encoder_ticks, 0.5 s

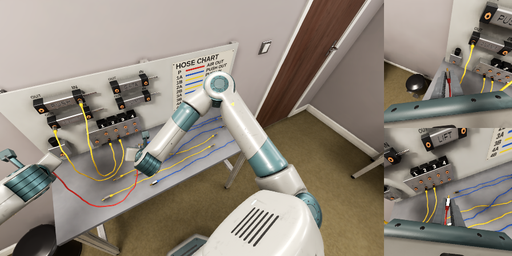R joints 113 3 -112 118 -122 85 -30, 610 57 177, 74 -4 -67, -35 -88 -33, 14. L joints 131 64 -124 128 -120 71 -80, 634 385 258, 70 16 -69, 42 -88 23, 14. Torso joints 680. Base. Camera 111 124 868, 54 -38 -75, -51 -85 6
3337,2080,772,3385,662,3014,1711,14,3541,2771,636,3506,679,2856,1138,14,680,0,0,2048

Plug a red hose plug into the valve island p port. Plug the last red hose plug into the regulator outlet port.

3286,2039,797,3215,576,2802,1516,0,3543,2894,654,3446,823,2627,803,0,680,0,0,2048
